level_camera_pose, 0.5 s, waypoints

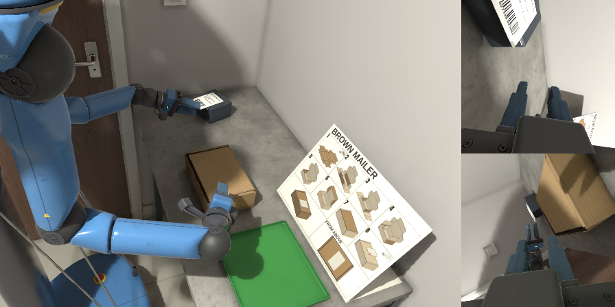R 40 754 684, 7 30 95, -22 93 -28, 28. L -63 806 1146, 92 33 21, 37 -91 -18, 30. Base. Camera 1726, 6 66 75, 100 -9 0
R510688421507530595478593472028 L484702537592533521537409482030 B500500500

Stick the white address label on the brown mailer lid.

L473711554584529547523404517030
